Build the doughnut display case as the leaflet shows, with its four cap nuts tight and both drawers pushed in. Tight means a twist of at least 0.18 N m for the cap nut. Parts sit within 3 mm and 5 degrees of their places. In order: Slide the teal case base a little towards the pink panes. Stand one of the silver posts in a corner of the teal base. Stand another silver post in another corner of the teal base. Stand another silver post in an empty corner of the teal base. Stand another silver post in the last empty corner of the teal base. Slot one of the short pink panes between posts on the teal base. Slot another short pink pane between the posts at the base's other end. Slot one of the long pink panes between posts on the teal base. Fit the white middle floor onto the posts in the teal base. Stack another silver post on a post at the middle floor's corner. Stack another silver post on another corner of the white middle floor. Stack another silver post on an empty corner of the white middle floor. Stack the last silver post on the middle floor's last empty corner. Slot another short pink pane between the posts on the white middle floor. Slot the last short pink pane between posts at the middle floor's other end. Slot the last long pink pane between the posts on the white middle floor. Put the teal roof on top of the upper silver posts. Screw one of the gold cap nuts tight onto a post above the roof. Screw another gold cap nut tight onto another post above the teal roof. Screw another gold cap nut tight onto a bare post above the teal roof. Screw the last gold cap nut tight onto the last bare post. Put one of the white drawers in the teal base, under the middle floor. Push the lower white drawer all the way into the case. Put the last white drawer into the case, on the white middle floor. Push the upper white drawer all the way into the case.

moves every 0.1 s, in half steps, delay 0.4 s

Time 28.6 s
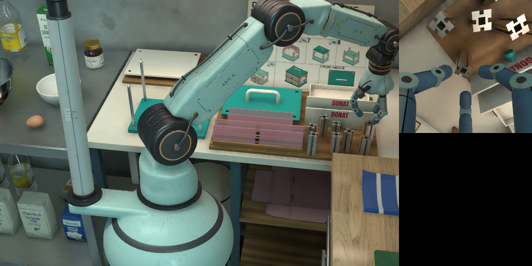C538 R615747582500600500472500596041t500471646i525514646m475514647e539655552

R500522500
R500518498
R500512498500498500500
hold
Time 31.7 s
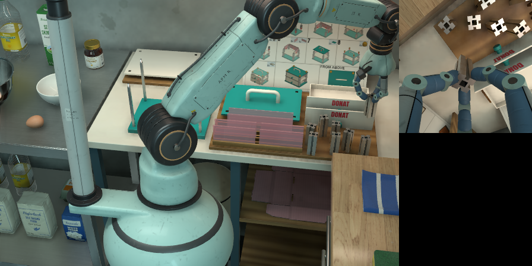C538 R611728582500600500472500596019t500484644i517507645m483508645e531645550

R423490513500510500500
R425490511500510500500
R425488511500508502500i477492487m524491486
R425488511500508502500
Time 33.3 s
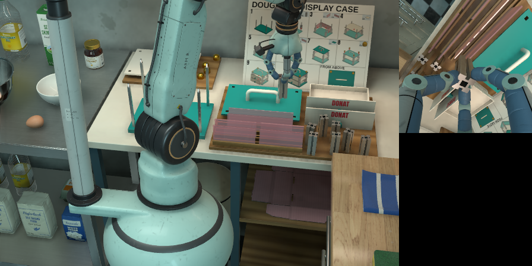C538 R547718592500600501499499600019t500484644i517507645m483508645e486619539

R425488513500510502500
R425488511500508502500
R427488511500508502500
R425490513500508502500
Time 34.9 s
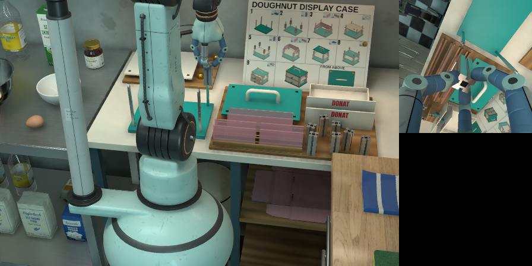C538 R497711600500600502519498598019t500485644i517508645m483508645e472615523

R473502488
R467502486
R471502490
R482500493500498500500
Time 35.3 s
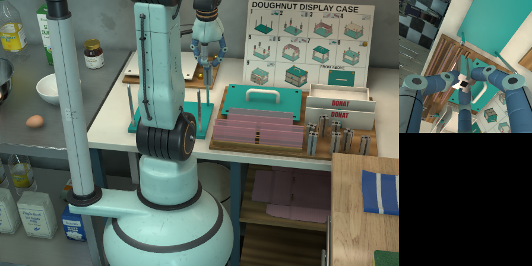C538 R496711600499600502519498598019t500485644i517508645m483508645e472615522

hold
R498500498
hold
hold
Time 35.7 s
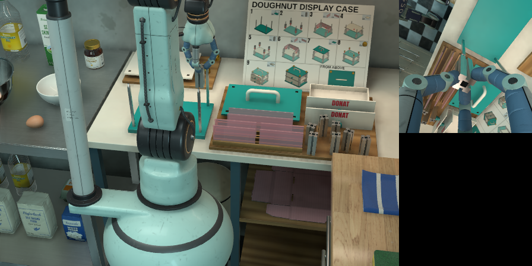C538 R490712598500600503519498598019t500485644i517508645m484508645e471614518

hold
R502502502t500509496i475494486
R502504502
R500506500
R500508500
R500508500
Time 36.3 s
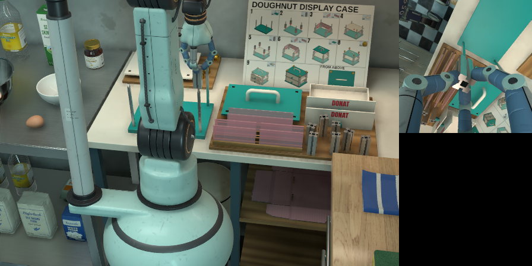C538 R489712597500600503518498598019t500485644i517508645m484508645e471614518

R500510500
R500510498
R500508498
R500508500
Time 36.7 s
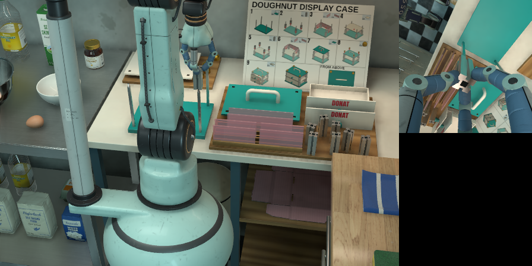C538 R490713597500600503518498598019t500485644i517508645m483508645e472615519

R498508502
R498508500
R500508500
R500510500
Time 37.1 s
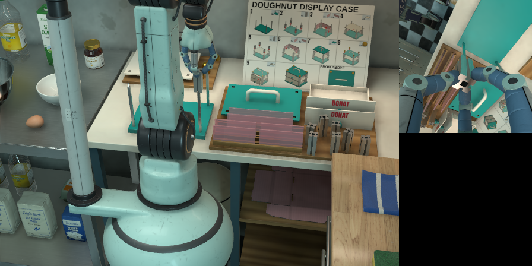C538 R490715597500600502518498598019t500485644i517508645m483508645e472615520

R500510500
R500508500
R500508500
hold
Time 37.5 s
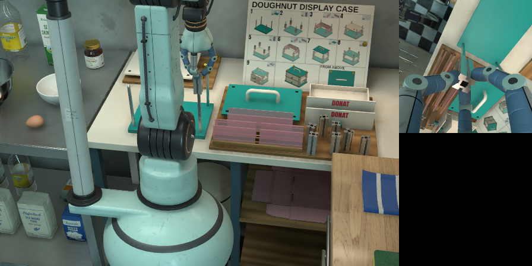C538 R489717597500600503518498598019t500485644i517508645m483508645e472615521

hold
hold
R500508498t500508496i474494486m526493485
R500516498
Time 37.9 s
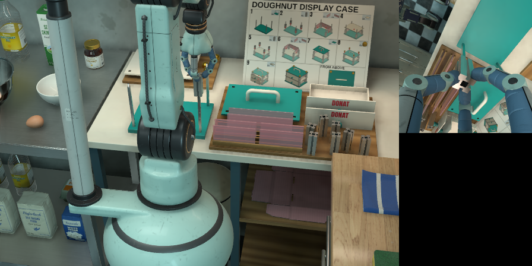C538 R489719597500600502518498598019t500485644i517508645m483508645e472615522

R500524500
R500530500
R500536500i475494487
R500536500
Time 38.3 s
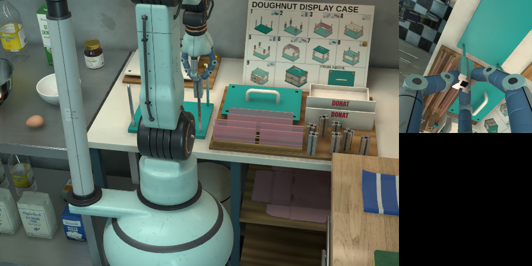C538 R490721597500600503518498598019t500485644i517508645m483508645e472615522

R500536500
R500536500t500507497i474494486
R500536500
R500536500
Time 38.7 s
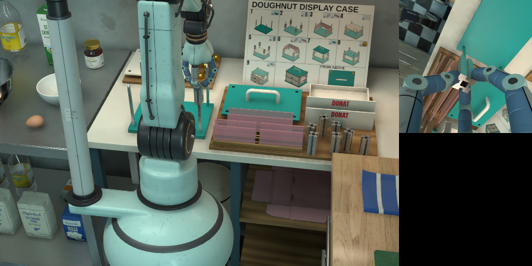C538 R490728597500600502518498598019t500485644i517508645m484509645e473615527

R500536500
R498536500
R498536500
R500536500
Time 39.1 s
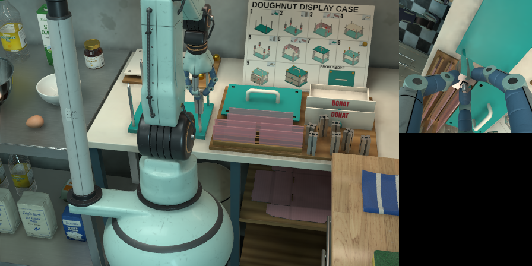C538 R490736597500600502518498598019t500485644i517508645m484509645e475616532

R500532500
R498528500
R498520500
R498514500i474494485m527493484
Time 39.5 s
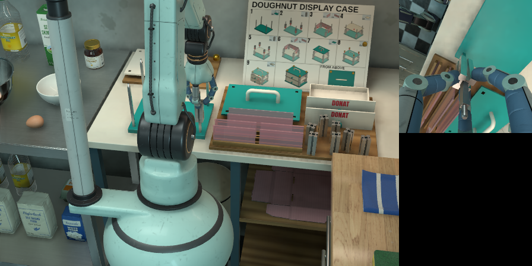C538 R490744597500600502518498598019t500485644i517508645m483509645e476618539

hold
hold
hold
R500502500i475495486
